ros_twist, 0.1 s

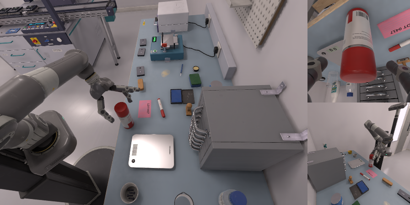R 422 -140 159, 15 -53 -83, 98 21 4, 110, tips 0 -71 176, 30 121 161, 0 63 178, -30 124 157. Camera 308 -607 765, 34 49 -80, 74 -67 -10

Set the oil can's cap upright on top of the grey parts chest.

twist: {linear: {x: 0.003, y: 0.001, z: 0.013}, angular: {x: -0.12, y: 0.05, z: -0.02}}
gripper: {position: 0.103}
thumb: {thumb_x: 0.000, thumb_y: 0.022, thumb_z: -0.004}
index: {index_x: 0.000, index_y: 0.000, index_z: 0.000}
middle: {middle_x: 0.000, middle_y: -0.013, middle_z: 0.000}
ring: {ring_x: 0.000, ring_y: 0.000, ring_z: 0.000}
